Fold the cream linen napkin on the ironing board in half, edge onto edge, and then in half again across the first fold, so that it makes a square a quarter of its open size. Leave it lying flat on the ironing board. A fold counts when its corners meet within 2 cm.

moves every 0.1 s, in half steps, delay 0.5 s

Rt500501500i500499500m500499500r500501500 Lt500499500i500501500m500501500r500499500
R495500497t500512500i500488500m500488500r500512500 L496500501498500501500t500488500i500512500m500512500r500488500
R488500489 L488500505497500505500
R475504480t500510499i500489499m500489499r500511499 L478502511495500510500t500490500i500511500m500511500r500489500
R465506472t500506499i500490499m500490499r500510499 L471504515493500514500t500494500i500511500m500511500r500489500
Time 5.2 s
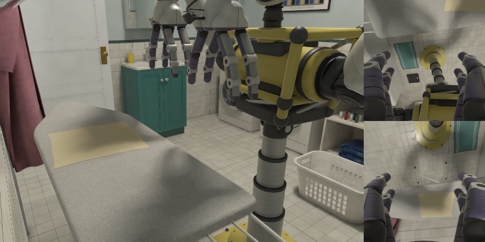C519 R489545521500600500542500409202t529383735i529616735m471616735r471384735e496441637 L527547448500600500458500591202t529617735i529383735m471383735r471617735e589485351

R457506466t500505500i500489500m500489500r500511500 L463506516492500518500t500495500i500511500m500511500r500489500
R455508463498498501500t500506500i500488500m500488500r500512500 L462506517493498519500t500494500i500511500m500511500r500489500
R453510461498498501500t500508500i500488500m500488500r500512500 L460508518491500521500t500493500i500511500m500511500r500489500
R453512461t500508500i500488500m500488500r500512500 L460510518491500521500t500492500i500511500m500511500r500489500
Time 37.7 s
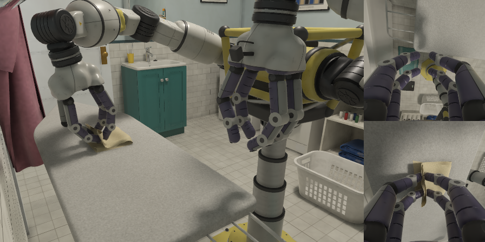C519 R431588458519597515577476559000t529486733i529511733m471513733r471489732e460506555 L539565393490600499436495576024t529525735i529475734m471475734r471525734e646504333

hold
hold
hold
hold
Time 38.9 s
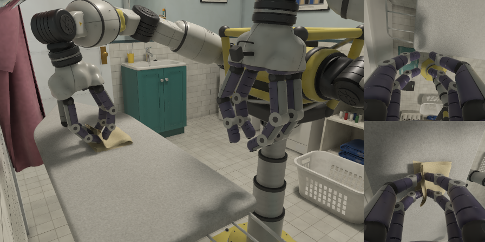C519 R431588458519597515577476559000t529486733i529511733m471513733r471488732e460506555 L539565393490600499436495576024t529525735i529475734m471475734r471525734e646504333

hold
hold
Ri500462478m500461478
Rt500516491i500474486m500473486r500526487
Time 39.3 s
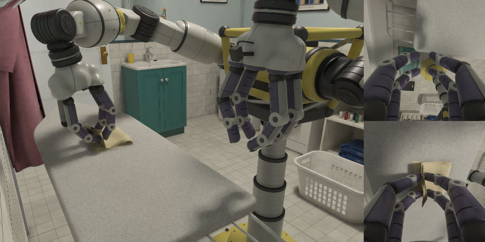C519 R431588458519597515577476559000t529486733i529511733m471513733r471488732e460506555 L539565393490600499436495576024t529525735i529475734m471475734r471525734e646504333

Rt500495498i500502497m500500496r500498497
Rt500478501i500524501m500522501r500476502
Rt500474503i500530503m500527502r500471503
Ri500527504m500525504r500474504
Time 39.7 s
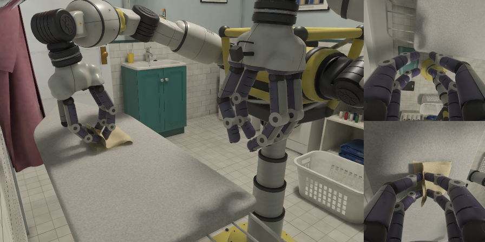C519 R431588458519597515577476559000t529486733i529511733m471513733r471489732e460506555 L539565393490600499436495576024t529525735i529475734m471475734r471525734e646504333

Rt500493501i500511501m500511501r500489501
Rm500502500r500498500
R500498500
R496488498
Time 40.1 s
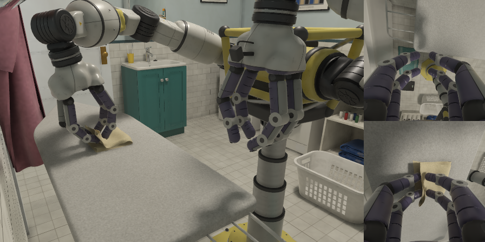C519 R431588458519597515577476559035t529468734i529528733m471529733r471471733e460506555 L539565393490600499436495576024t529525735i529475734m471475734r471525734e646504333

R493474495
R493452495
R494438500
R500436521
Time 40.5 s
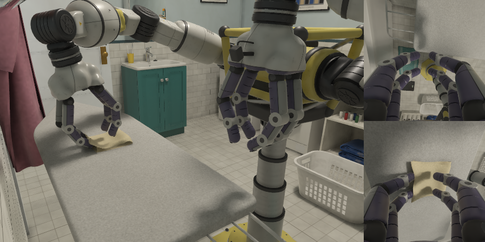C519 R431588458519597515577476559053t529460735i529539734m471540734r471460734e460506555 L539565393490600499436495576024t529525735i529475734m471475734r471525734e646504333

R505444546e495452546
R508452567
R510462573
R508472577
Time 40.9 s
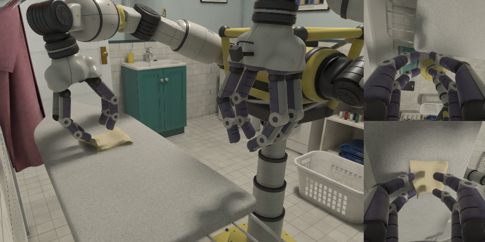C519 R429579457519597514577476559053t529461735i529539734m471539734r471461734e462503553 L539565393490600499436495576024t529525735i529475734m471475734r471525734e646504333

R505478580
R504482581
R504484584
R504486581
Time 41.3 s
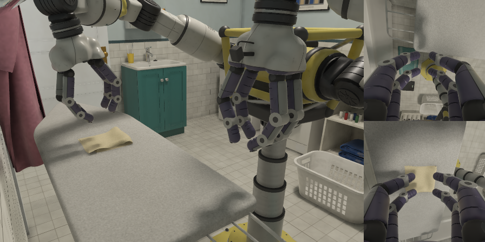C519 R431568470517597514577477560053t529461735i529539734m471539734r471461734e459492567 L539565393490600499436494576024t529525735i529475734m471475734r471525734e646505333

R504488581e492484573
R501492581e496484572
R501494575
R500498558
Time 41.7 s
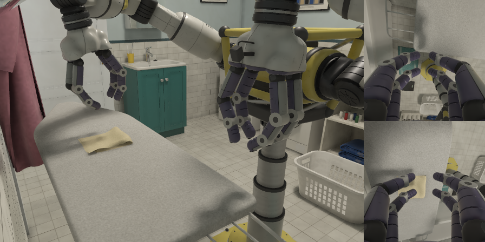C519 R432564487517598514577478560053t529461735i529539734m471539734r471461734e455486587 L539565393490600499436494576024t529525735i529475734m471475734r471525734e646505333

R498500541
R500500521
hold
R500500500
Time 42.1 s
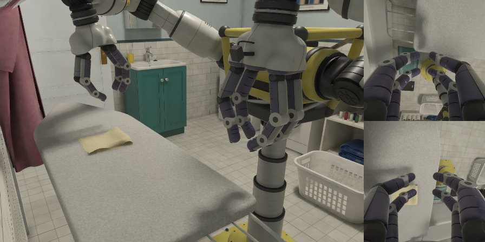C519 R433562504518598514577478560053t529461735i529539734m471539734r471461734e454483605 L539565393490600499436494576024t529525735i529475734m471475734r471525734e646505333

R500502500
hold
hold
R501502486500500503500
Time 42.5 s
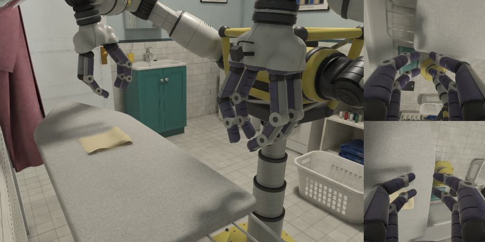C519 R433562510518597514577477560053t529461735i529539734m471539734r471461734e454483610 L539565393490600499436494576024t529525735i529475734m471475734r471525734e646505333

R504504468498502504500
R506508445495502507500
R507514431494502508500
R507520423494504511500
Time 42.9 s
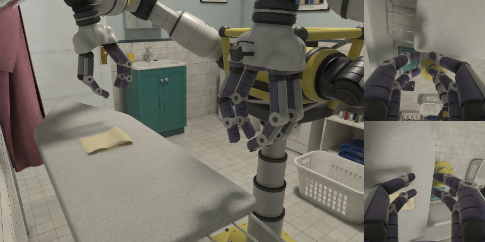C519 R433562510519597515577476559053t529461735i529539734m471539734r471461734e454483610 L539565393490600499436495576024t529525735i529475734m471475734r471525734e646504333

R506526418492506512500e509496452
R508530417490504513500e510496457
R507532423488504513500e507500462
R509534421488504513500
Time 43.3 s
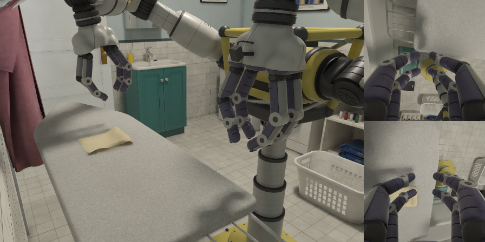C519 R433563501516598513578480559053t529461735i529539734m471539734r471461734e454483605 L539565393491600499436495576024t529525735i529475734m471475734r471525734e646504333

R506536424489504512500
R507540425491504511500
R504544431
R502548451494502505500
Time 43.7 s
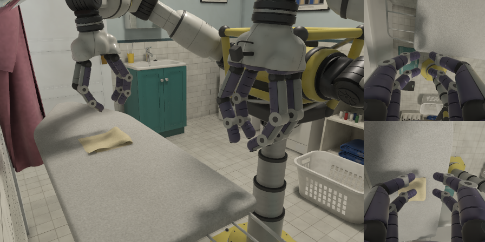C519 R435570481507599507582490557053t529461735i529539734m471539734r471461734e456484590 L539565393491600499436495576024t529525735i529475734m471475734r471525734e645504333

R501552467494500502500
R500546487
R499540498
R500530503
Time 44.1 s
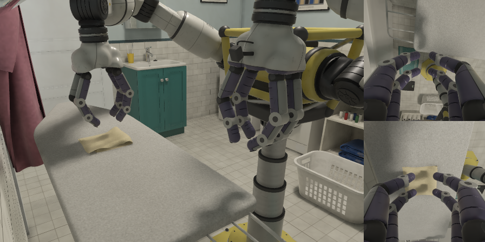C519 R436579465501600503584497555053t529461735i529539734m471539734r471461734e458487578 L539565393491600499436495576024t529525735i529475734m471475734r471525734e645504333

R500520500
R499508498
hold
hold
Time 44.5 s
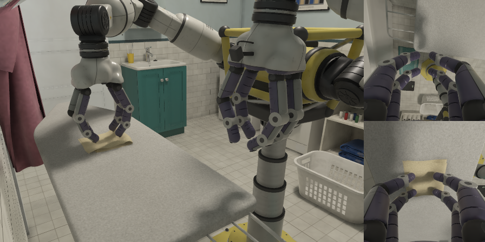C519 R436589461500600501584499555053t529461735i529539734m471539734r471461734e456492575 L539565393490600499436495576024t529525735i529475734m471475734r471525734e646504333

hold
Rt501501500
R503504503
R505504503
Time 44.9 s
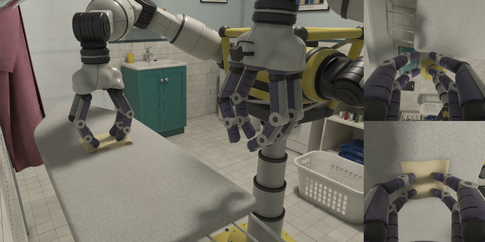C519 R436591461500600500584500555053t529461735i529539734m471539734r471461734e456493576 L539565393490600499436494576024t529525735i529475734m471475734r471525734e646505333

R510502505i500500501r500500501
R511504506i500500501r500500501
R512504508m500500501
R512504508
R511504506r500502500
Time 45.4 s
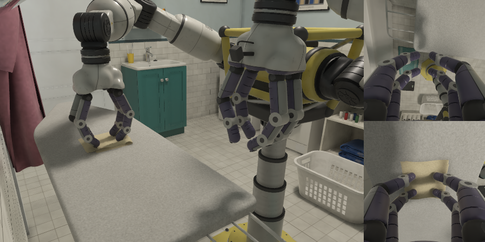C519 R437592461500600500584500555052t530462735i529539734m471539734r471461734e455492577 L539565393490600499436494576024t529525735i529475734m471475734r471525734e646505333

R508504506
Rt499499500i500502501m500503501r500502500
Rm500504501
Ri500502500
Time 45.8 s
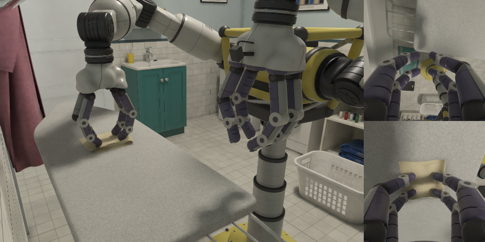C519 R439591462500600500584501555050t530462735i529537735m471537734r471460735e455491578 L539565393490600499436494576024t529525735i529475734m471475734r471525734e646505333

Ri500502500m500505501r500501499
R501502502m500505501
R501490502i500502500m500505501
R501474502m500505501
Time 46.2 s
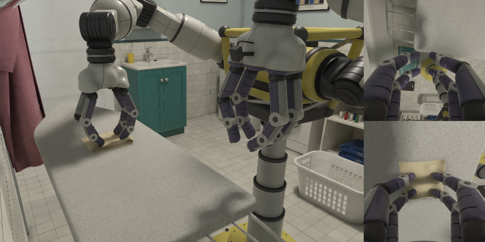C519 R440591463500600500584500555051t529461735i529538735m471536734r471461735e455491579 L539565393490600499436494576024t529525735i529475734m471475734r471525734e646505333

R501450504r500499501
R502436511i500499500m500499500
R501432526m500498499r500499500
R501438541
R499446557m500498500
